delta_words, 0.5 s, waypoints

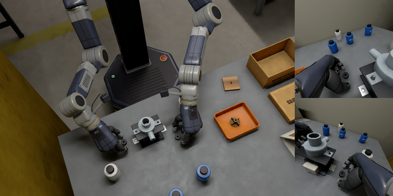R -194 1005 372, 39 91 16, 39 0 -92, 23, tips 15 20 124, 15 74 125, 6 43 74, -10 40 66, -21 39 59. L 10 1007 388, -39 91 -16, -39 0 92, 25, tips 15 -19 124, 15 -75 125, 6 -43 74, -10 -40 66, -21 -39 59. Base. Camera 1027, -9 87 48, 99 10 0

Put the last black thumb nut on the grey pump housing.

R left 1 down 2 away 1 tipaway 0 open 3t500498500i500502500m500500501r499500500l500500501 L down 2 tipaway 0t500499500i501500500m500500500r500500500l500500500 B500500500
